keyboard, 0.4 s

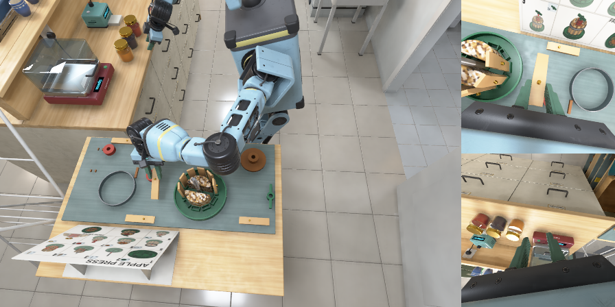R -410 808 991, -53 84 12, 20 26 -95, 34. L -329 905 373, -1 92 -40, -100 3 9, 27. Base. Camera 1051, -4 89 45, 100 4 0

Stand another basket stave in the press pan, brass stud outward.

L> d55 r18 s84 i21 e2 l3 x27
